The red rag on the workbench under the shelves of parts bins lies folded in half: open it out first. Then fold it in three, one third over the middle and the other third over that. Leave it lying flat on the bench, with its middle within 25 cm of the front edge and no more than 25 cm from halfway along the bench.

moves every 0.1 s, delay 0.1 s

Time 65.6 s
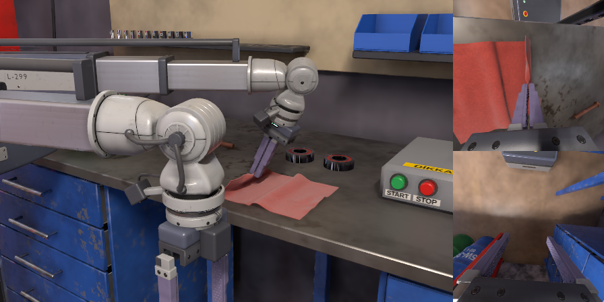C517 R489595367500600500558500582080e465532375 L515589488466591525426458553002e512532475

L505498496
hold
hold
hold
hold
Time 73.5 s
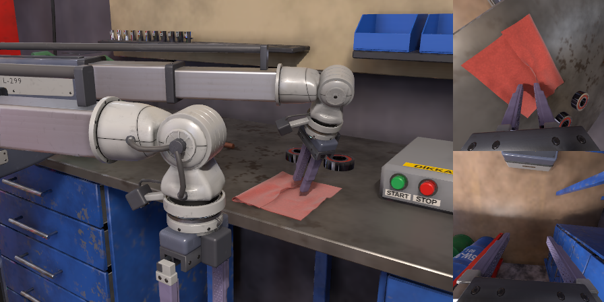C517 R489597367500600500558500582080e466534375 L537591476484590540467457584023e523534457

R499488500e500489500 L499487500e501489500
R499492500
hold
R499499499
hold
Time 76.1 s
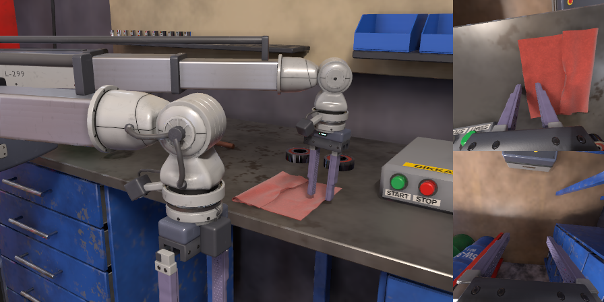C517 R489594367500600500558500582080e465531375 L547594465496600503421495561030e524531468

hold
hold
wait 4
L498498501
L498498502
hold
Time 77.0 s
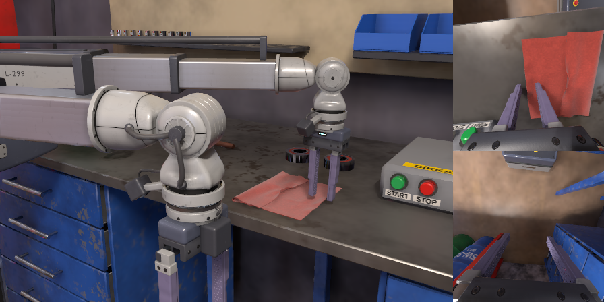C517 R489594367500600500558500582080e465531375 L547594465498600502420497560030e523531468

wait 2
R499499500 L499499500
R499500500
R499501500 L499500500
R499502500 L499501500
R499503500 L499502500
R499503500 L499503500
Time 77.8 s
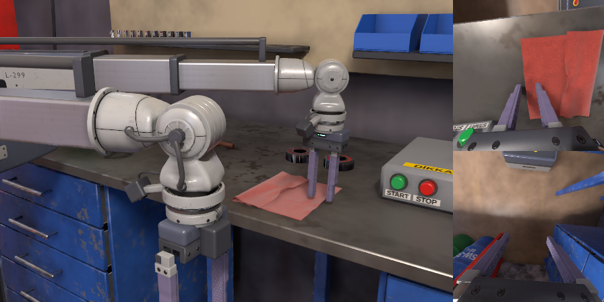C517 R489595367500600500558500582080e465532375 L547595466498600502420497560030e523532469

R499503500 L499503500
R499504500 L499503500
R499503500 L499503500
R499503500 L499503500
R499503500 L499503499
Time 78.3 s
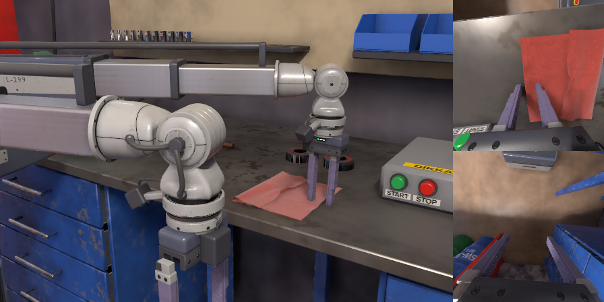C517 R489597367500600500558500582080e465534375 L547597466498600502420497560030e523534469

R499499500e500500500 L499499500e500500500
hold
hold
hold
hold
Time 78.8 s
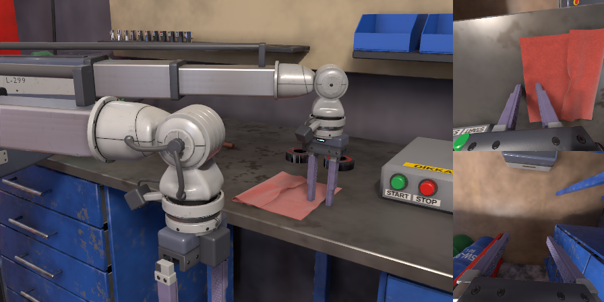C517 R489597367500600500558500582080e465534375 L546597466498600502420497560030e523534469

L499499500500500500497
L498499501500500500493
L497499502
L497499502500500500491
L498499501
L498499501500500499495
L497499502
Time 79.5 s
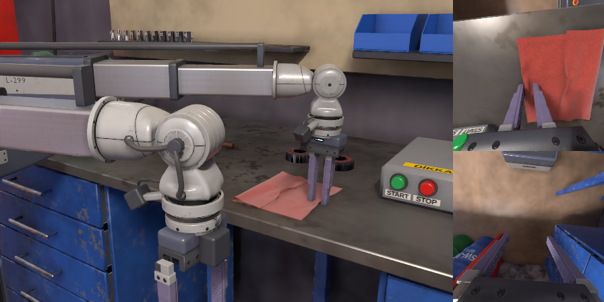C517 R489597367500600500558500582080e465534375 L545597466497600502420497560018e522534469

hold
L498499501
hold
hold
hold
